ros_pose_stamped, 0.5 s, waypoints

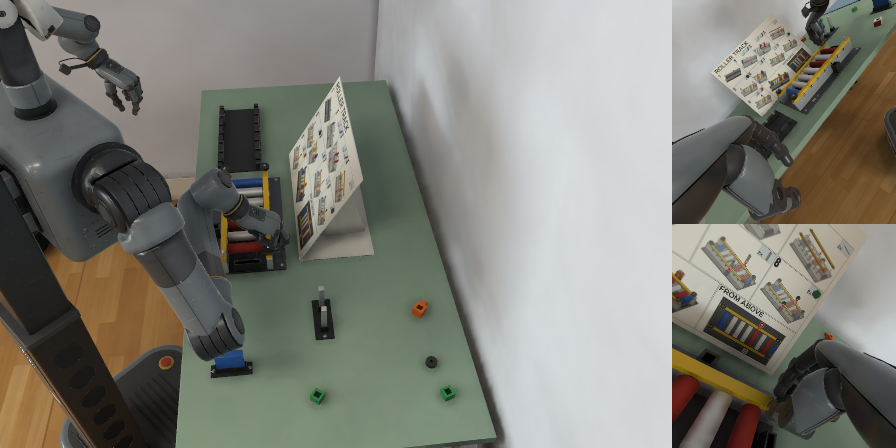R 380 -172 854, 0 0 -100, 63 -78 0, 11, tips 24 36 122, 24 57 122, 6 69 125, -14 43 56. L 410 417 952, 1 -1 -100, -50 86 -1, 14, tips 17 -25 124, 25 -67 125, 6 -44 75, -13 -41 66. Base. Camera -228 -932 1932, 52 46 -72, 67 -74 1
right_pose: {position: {x: 0.3799, y: -0.1725, z: 0.8537}, orientation: {x: -0.943, y: -0.334, z: -0.001, w: 0.000}}
right_gripper: {position: 0.0108}
right_thumb: {thumb_x: 0.0238, thumb_y: 0.0357, thumb_z: 0.1217}
right_index: {index_x: 0.0245, index_y: 0.0571, index_z: 0.1223}
right_middle: {middle_x: 0.0056, middle_y: 0.0690, middle_z: 0.1251}
right_ring: {ring_x: -0.0135, ring_y: 0.0426, ring_z: 0.0562}
left_pose: {position: {x: 0.4097, y: 0.4175, z: 0.9523}, orientation: {x: -0.260, y: 0.965, z: -0.006, w: 0.002}}
left_gripper: {position: 0.0137}
left_thumb: {thumb_x: 0.0168, thumb_y: -0.0255, thumb_z: 0.1238}
left_index: {index_x: 0.0254, index_y: -0.0674, index_z: 0.1251}
left_middle: {middle_x: 0.0056, middle_y: -0.0440, middle_z: 0.0745}
left_ring: {ring_x: -0.0132, ring_y: -0.0407, ring_z: 0.0660}
base: {forward: 0.0000, left: 0.0000, turn_left: 0.000}

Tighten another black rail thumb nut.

right_pose: {position: {x: 0.3763, y: -0.1760, z: 0.8560}, orientation: {x: -0.943, y: -0.332, z: 0.002, w: -0.001}}
right_gripper: {position: 0.0349}
right_thumb: {thumb_x: 0.0163, thumb_y: 0.0211, thumb_z: 0.1237}
right_index: {index_x: 0.0255, index_y: 0.0718, index_z: 0.1243}
right_middle: {middle_x: 0.0056, middle_y: 0.0709, middle_z: 0.1246}
right_ring: {ring_x: -0.0134, ring_y: 0.0403, ring_z: 0.0649}
left_pose: {position: {x: 0.4088, y: 0.4156, z: 0.9530}, orientation: {x: -0.258, y: 0.966, z: -0.002, w: 0.001}}
left_gripper: {position: 0.0142}
left_thumb: {thumb_x: 0.0167, thumb_y: -0.0251, thumb_z: 0.1241}
left_index: {index_x: 0.0251, index_y: -0.0666, index_z: 0.1250}
left_middle: {middle_x: 0.0056, middle_y: -0.0440, middle_z: 0.0746}
left_ring: {ring_x: -0.0133, ring_y: -0.0407, ring_z: 0.0662}
base: {forward: -0.0001, left: 0.0000, turn_left: -0.001}
